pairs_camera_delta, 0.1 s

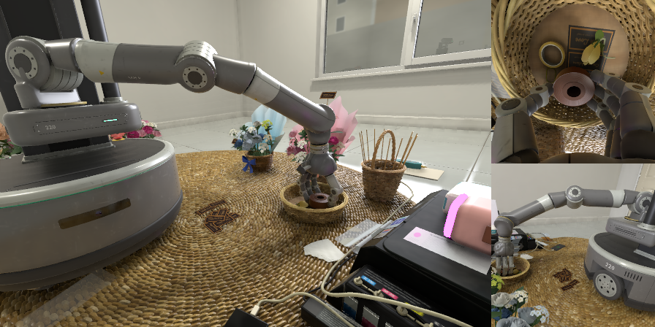R 272 120 806, 14 92 35, -50 -24 83, 72, tips 0 -47 176, 30 39 178, 0 48 178, -30 40 178. Camera 430, -6 -95 -31

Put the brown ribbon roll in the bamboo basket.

position x=+2 y=+5 z=+2 rotation rx=+0.0 ry=+0.1 rz=-0.2 grip=-15 thumb thumb_x=+0 thumb_y=+11 thumb_z=-1 index index_x=+0 index_y=-2 index_z=+0 middle middle_x=+0 middle_y=-15 middle_z=-2 ring ring_x=+0 ring_y=-3 ring_z=-1
